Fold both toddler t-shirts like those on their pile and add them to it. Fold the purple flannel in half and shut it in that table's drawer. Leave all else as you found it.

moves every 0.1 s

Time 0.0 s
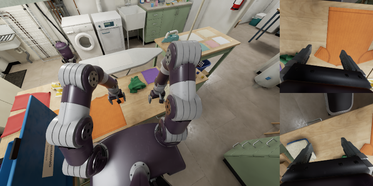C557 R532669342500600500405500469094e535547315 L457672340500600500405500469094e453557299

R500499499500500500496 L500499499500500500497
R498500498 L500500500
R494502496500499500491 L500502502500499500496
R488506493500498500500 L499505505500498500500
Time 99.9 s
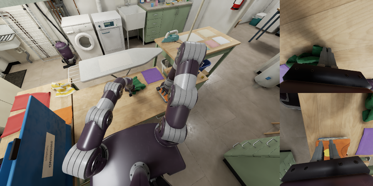C557 R553677363496600508443491582020e549556329 L476706383501599515400500502004e464606322

L490483483500504502500
L489482483500507502500
L488482483499509501500
L486480483499510501500
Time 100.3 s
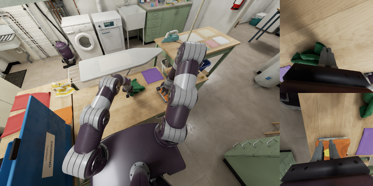C557 R553677363496600508443491582020e549556329 L472699377500599515401498511004e463593320

L485478482499511500500
L484476481499511500500
L483476480498511501500
L482475480498511501500
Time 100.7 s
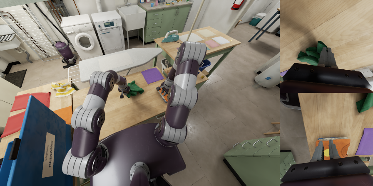C557 R553677363496600508443491582020e549556329 L466690369501599514403498526004e458581316

L481475480499511500500
L480475481499511500500
L480475482499511500500
L480476483499511501500
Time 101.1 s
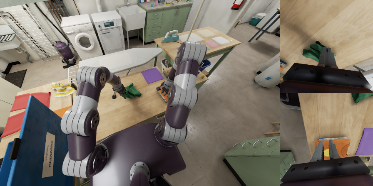C557 R553677363496600508443491582020e549556330 L458680362504599513409498541004e453569310

L480477484499511501500
L480477485500510500500
L479477485501509499500
L477477485503509499500
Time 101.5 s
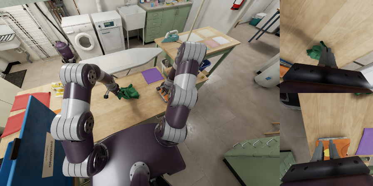C557 R553677363496600508443491582020e549556330 L450671355505599513415498553004e447560303

L476476485503509500500
Re500500499 L475476485502509500500e485479483
L474475485502509499500
L474476485503509499500
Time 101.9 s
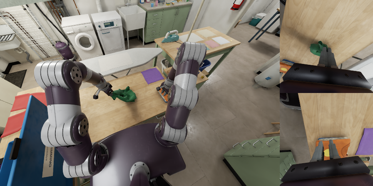C557 R553677363496600508443491582020e549556329 L440661349508598516423496564004e441551295

L474476485503509500500
L475477486503509500500
L475478487503509499500
L477480488502509499500
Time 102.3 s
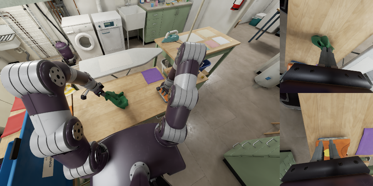C557 R553677363496600508443491582020e549556330 L430652344512597520432493573004e436545286

L479482489502509500500
L482485491503509500500
L486487492503508499500
L490491493503508499500
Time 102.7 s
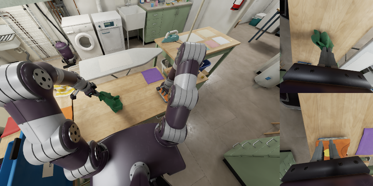C557 R553677363496600508443491582020e549556330 L423646340515596522441491580004e433543280

L493494496503508500500
L497497498502506500500
hold
L500499499
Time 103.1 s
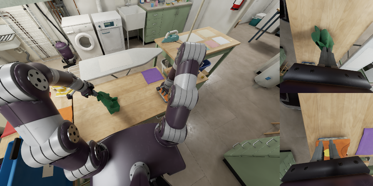C557 R553677363496600508443491582020e549556330 L421644339517596523448489584004e432542279

hold
hold
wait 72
R499499499500493501504
R497499499501486502503
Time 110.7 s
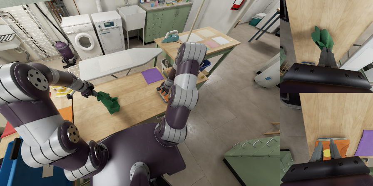C557 R553677363495600508438491578024e550556330 L421644339517596523447489584004e432542279

R495499500501483502500
R493499500501482501500
R490499501501482501500
R488500500501482502504
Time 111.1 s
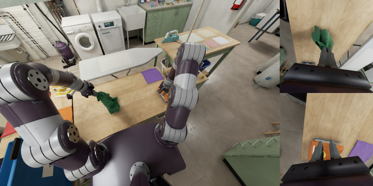C557 R549677364491599507420488559023e549557330 L421644339517596523447489584004e432542279

R486500500501483502500
R484500501501483502504
R482499502502483501500
R481500502501483502500
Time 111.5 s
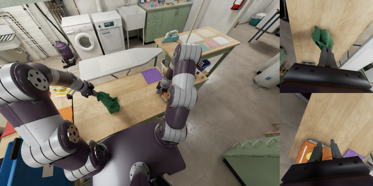C557 R543677365487599506408486537029e546557330 L421644339517596523447489584004e432542279

R480500501501483502500
R479500501501483502503
R478500502501483502500
R477501502501483502500e488502508 Le500501501
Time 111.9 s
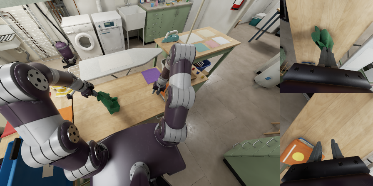C557 R534678366484599503402483513032e542559332 L421645339517596523447489584004e432542279

R477501502501483502500
R477501502501483502504
R476500502502483502500
R476500501502483502500
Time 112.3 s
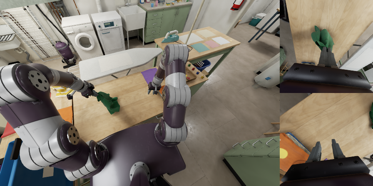C557 R524679366481598501403481488036e537560334 L421645339517596523447489584004e433543278

R477500502501483502500
R478501502501483501504
R479501502501483501500
R480501501501483502500
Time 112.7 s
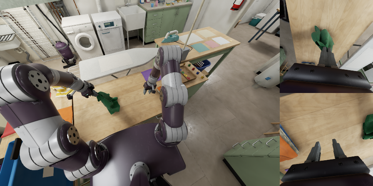C557 R515680367480598497409480464040e531562335 L421645339517596523447489584004e433543279

R479501501502482503500
R478501501504482504503
R477502502505482505500
R476503502505483504500
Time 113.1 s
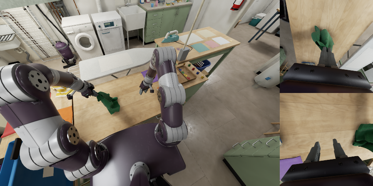C557 R505681368476597496423478441043e527564336 L422645339517596523447489584004e433543279

R474504501504483504500
R473505501504483504504
R472505502504482505500
R472505503505482505500
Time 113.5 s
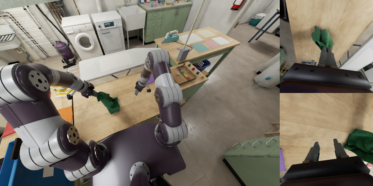C557 R494683369471596494442478422047e521568337 L422645339517596523447489584004e433543279

R472506502505483504500
R472507502504483504504
R472507502504482504500
R473506502505482505500
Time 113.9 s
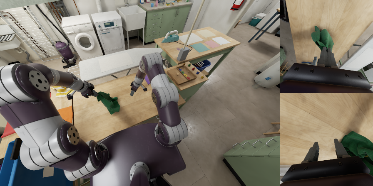C557 R482686370468594492465480408051e515573338 L422645339517596524447489584004e433543278

R474506501505482505500
R475506501504483505503
R476506502504483504500
R478506501505483504500
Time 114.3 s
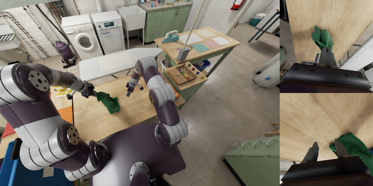C557 R471689371465593489490485402054e510579339 L422645339517596524447489584004e433543278

R481505501505483504500
R484504501505483505504
R486503501504482505500
R489502501504482504500
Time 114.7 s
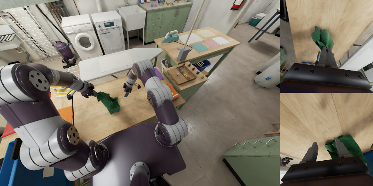C557 R464691371462591485517491402058e506584340 L422645339517596524447489584004e433543278

R492502500504483504500
R495501500504484504500
R498500500503490503500
R500499500502496501505
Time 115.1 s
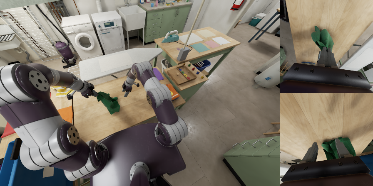C557 R462692372462591482535496407060e505588341 L422645339517596523447489584004e433543278

hold
R501499498500500500497
hold
R501499499
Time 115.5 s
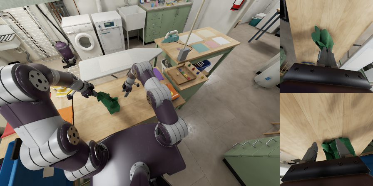C557 R462692371462591482536497407060e505588341 L422645339517596523447489584004e433543278

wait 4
R502499500
hold
hold
hold
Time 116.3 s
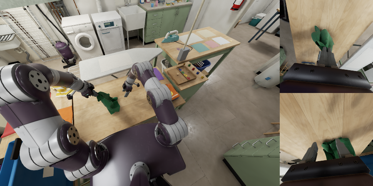C557 R463692372462591482536497407060e506588341 L422645339517596523447489584004e433543278

R495500498501504498497
R489501498502507495493
R480502498502508494500
R473502498502508494497
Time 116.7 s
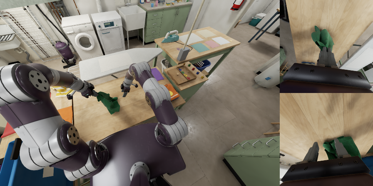C557 R458693371466593487528496404053e501587339 L422645339517596523447489584004e433543278

R468503497503508494500
R466505497503509494497
R468506497502509495500
R471507497502508495497
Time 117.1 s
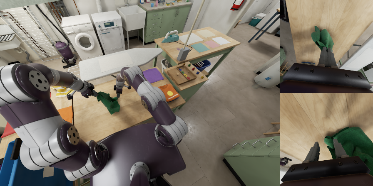C557 R445695370473596493516498401047e492592334 L422645339517596524447489584004e433543278

R477507498503508495500
R485508498503508494500
R493510499502505495500
R499513499501502495500
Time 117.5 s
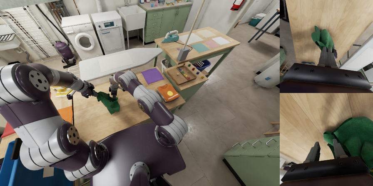C557 R438699370480598499506500400044e485598331 L422645339517596524447489584004e433543279

R501514500501500496500
R501514499501500496500
R501513499500500497500
R501511499500500498500
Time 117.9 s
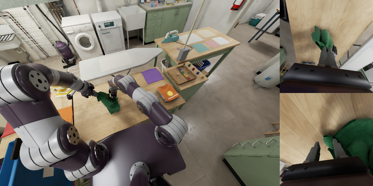C557 R437705369486599499506500400044e483605331 L422645339517596524447489584004e433543278

R501510499
R501510499501500499500
R501509500
R501508500500500499500
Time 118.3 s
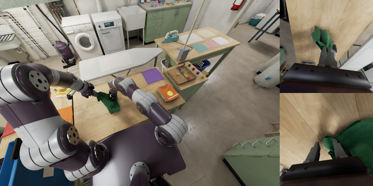C557 R437710370488599500506500400044e483610331 L422645339517596524447489584004e433543278

R501506499500500499500
R501504499
hold
hold
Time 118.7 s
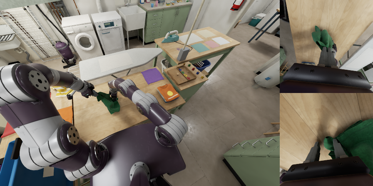C557 R437711370489599499506500400044e483612331 L422645339517596524447489584004e433543279

hold
hold
hold
R502502499500500500492
hold
